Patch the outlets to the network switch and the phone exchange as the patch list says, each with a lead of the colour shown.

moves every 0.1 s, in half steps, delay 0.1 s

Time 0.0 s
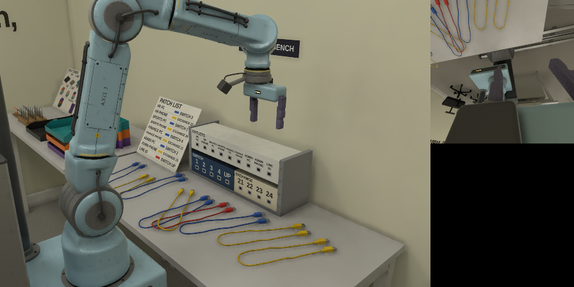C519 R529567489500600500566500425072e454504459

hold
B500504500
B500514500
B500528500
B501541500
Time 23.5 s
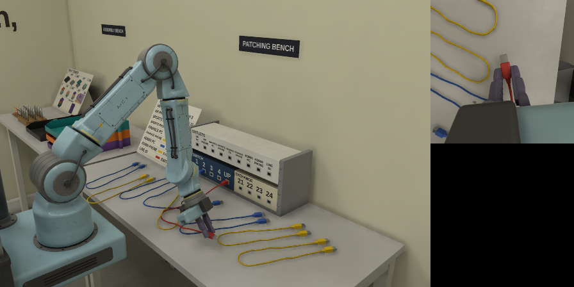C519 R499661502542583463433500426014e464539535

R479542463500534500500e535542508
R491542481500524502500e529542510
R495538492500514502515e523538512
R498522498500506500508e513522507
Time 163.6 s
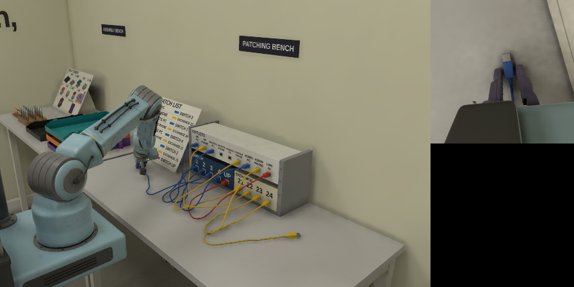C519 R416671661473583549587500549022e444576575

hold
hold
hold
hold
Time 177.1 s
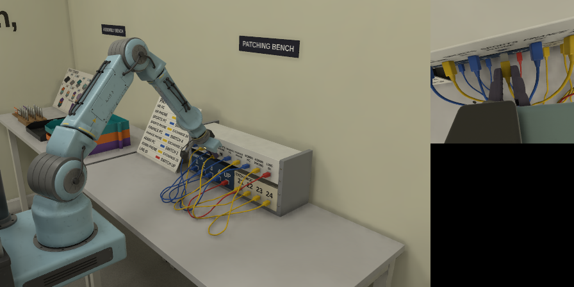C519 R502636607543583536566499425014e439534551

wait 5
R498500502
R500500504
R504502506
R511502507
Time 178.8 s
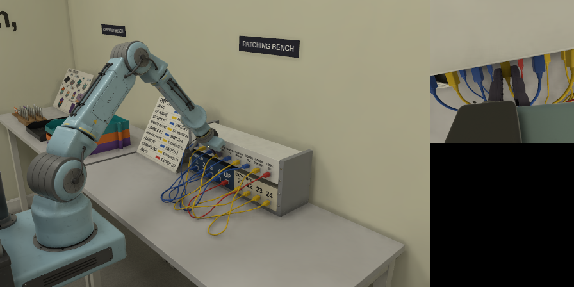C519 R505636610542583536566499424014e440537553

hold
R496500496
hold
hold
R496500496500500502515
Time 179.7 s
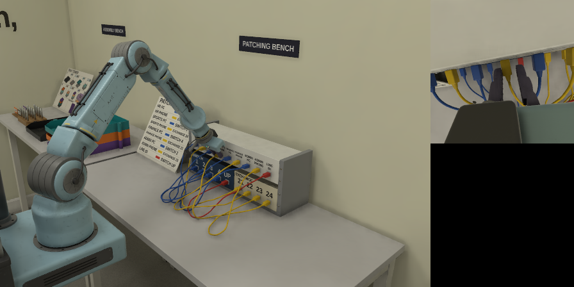C519 R505636610542583537566500425022e441536552

R496498502
R494488494500500500503
R493470480
R507464459
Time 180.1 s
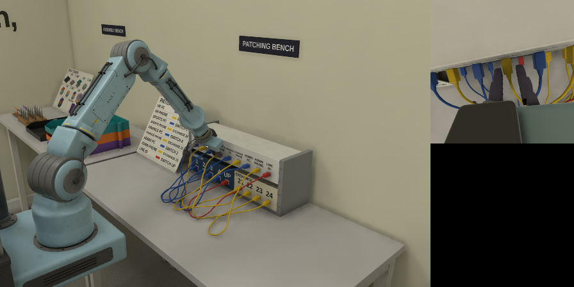C519 R504634609542583537566500425025e439533550

R531478434
R552490416
R560490410
R560492412
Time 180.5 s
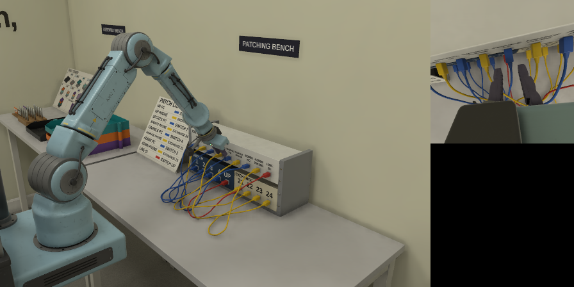C519 R511630593542583537566500425025e449528535

R557494422
R552500446
R543508481
R526512504
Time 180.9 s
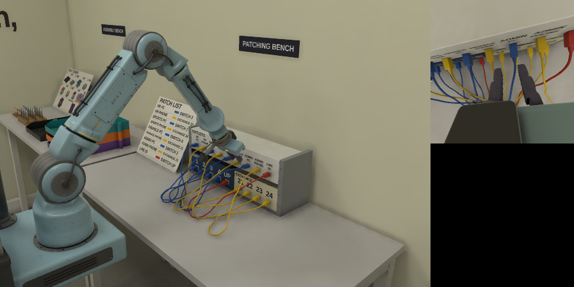C519 R524629579542583537566500425025e459528525

R512508505
hold
hold
hold
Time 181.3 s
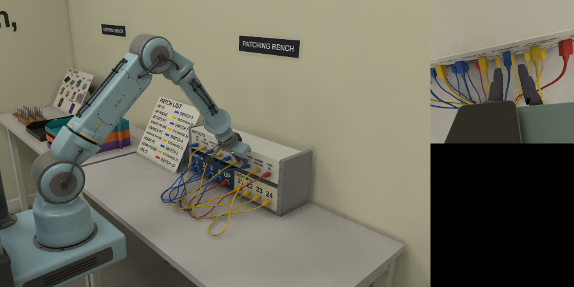C519 R526630580542583537566500425025e460530525

R506508506
R513520509
R515528513
R513528511500502500492
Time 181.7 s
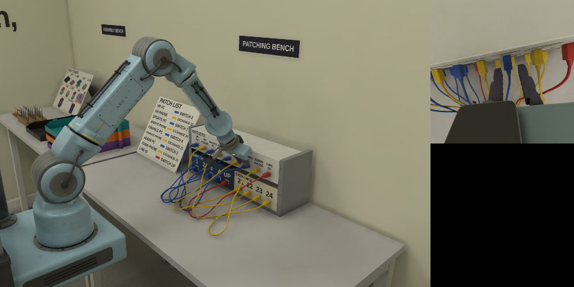C519 R528634582542583537566500425025e463533527

R508518503
R506506498
hold
hold
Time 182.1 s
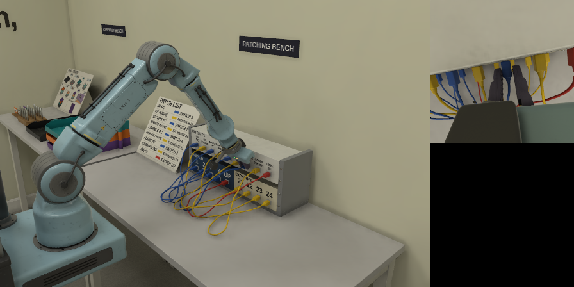C519 R530636582542583537565500424017e464535528

R500502500500500500491
hold
hold
hold
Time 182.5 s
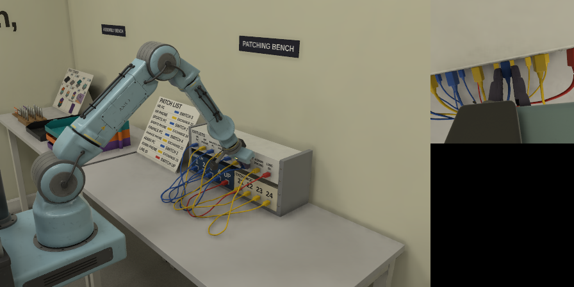C519 R530636582543583537565500424014e464535528

hold
R502500500
R504502502
R508502505
R511502509
R511502509
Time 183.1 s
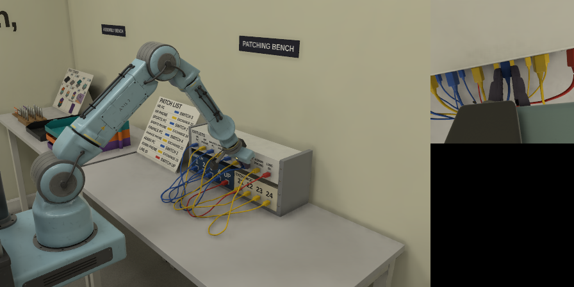C519 R530636582542583536565500424014e464535529

R511502507
R504502502
R500502498
R498502496
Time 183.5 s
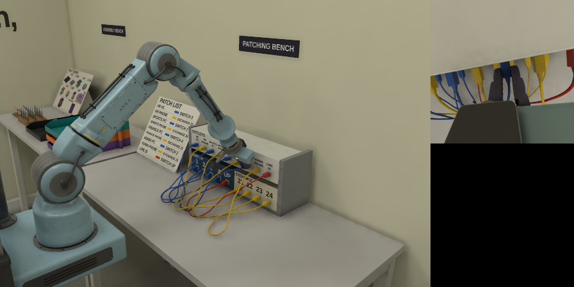C519 R530636582542583537565500424014e464535528

hold
hold
R498502496498500500514
R498502496498500500508
hold
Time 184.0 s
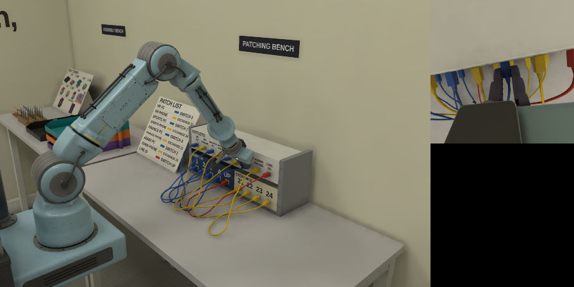C519 R530637582543583537566499425016e464535528

hold
R500498500
R498496500
R492486497
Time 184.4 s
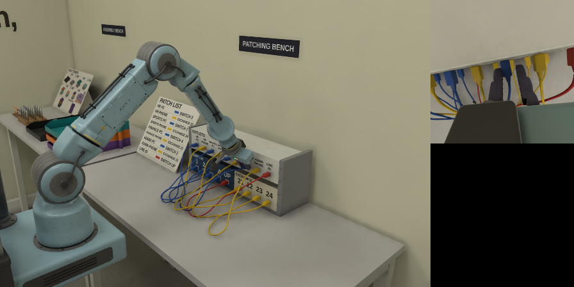C519 R530637582543583536566499424022e464535528

R483470489
R477450482
R468438474
R462434469
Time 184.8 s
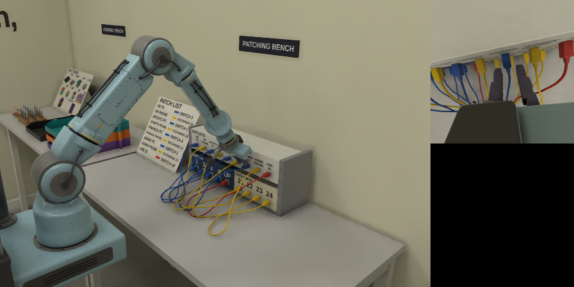C519 R526628579543583536565499424022e457527524

R453434463
R447444458
R440452448
R444464450
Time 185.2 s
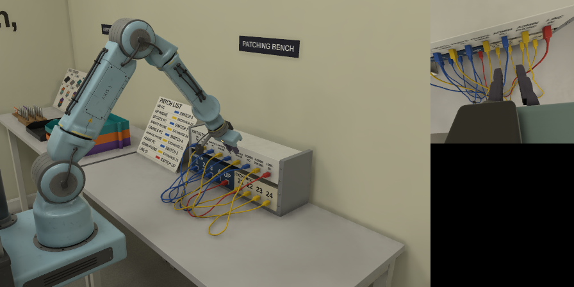C519 R514615570543583536565499424022e444515514

R455474461
R470484476
R489494489
hold
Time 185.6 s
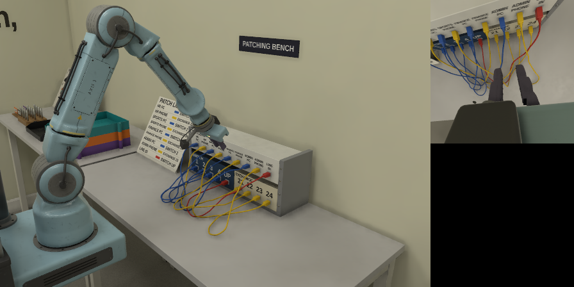C519 R506610562543583536565499424022e438511508

hold
hold
hold
hold
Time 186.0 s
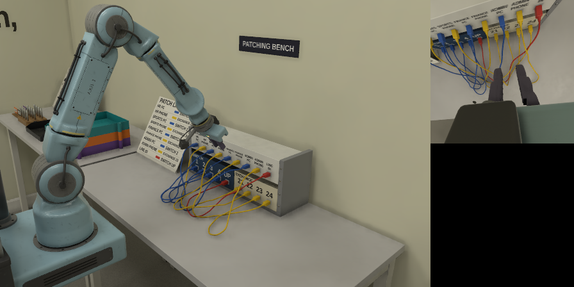C519 R506610562543583536565499424022e438511508

hold
hold
hold
hold
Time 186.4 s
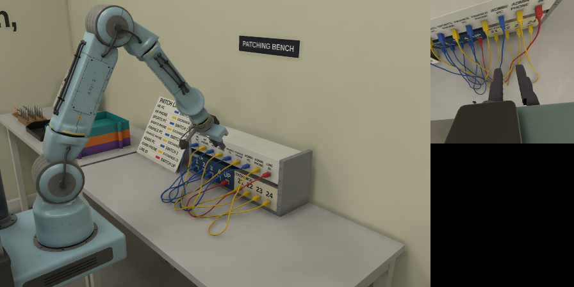C519 R506610562543583536565499424022e438511508

done
